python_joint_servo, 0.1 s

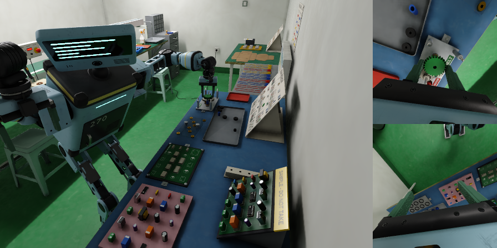R joints 29 123 32 104 130 -105 30, 378 -395 345, 0 0 -100, 0 100 0, 110. L joints 103 106 -69 106 -84 91 -62, 328 605 90, 0 0 -100, -89 -46 0, 54. Torso joints 328. Base. Camera 1027 -575 682, -51 69 -51, 81 59 -2
right.servo_j([0.508, 2.155, 0.562, 1.809, 2.277, -1.828, 0.522])
right.gripper.move(0.110)
left.servo_j([1.798, 1.845, -1.209, 1.844, -1.474, 1.583, -1.082])
left.gripper.move(0.054)
torso.move(0.328)
base.move(0.000, 0.000, 0.000)

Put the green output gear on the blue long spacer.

left.servo_j([1.790, 1.847, -1.221, 1.847, -1.477, 1.563, -1.081])
left.gripper.move(0.044)
